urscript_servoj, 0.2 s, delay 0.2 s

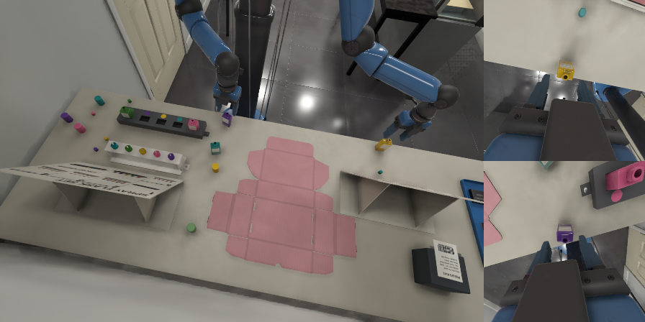R joints -39 -9 106 0 -97 46, 316 -28 103, 0 0 -100, -14 -99 0, 56. L joints 64 23 66 0 -89 -63, 294 659 103, 0 0 -100, 3 -100 0, 56. Torso joints 845. Base. Camera 892 94 827, -44 -3 -90, -18 98 6
servoj([-0.6721, -0.1523, 1.8424, -0.0025, -1.6890, 0.8094]) # right
rq_move(102) # right
servoj([1.1209, 0.4016, 1.1502, -0.0020, -1.5550, -1.0925]) # left
rq_move(102) # left
set_torso([0.845])
set_base([0.000, 0.000, 0.0000])

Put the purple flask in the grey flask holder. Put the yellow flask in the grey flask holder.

servoj([-0.6689, -0.1535, 1.8332, -0.0023, -1.6791, 0.9109]) # right
servoj([1.1113, 0.4120, 1.0758, -0.0030, -1.4903, -1.0825]) # left
set_base([0.000, 0.000, 0.0001])
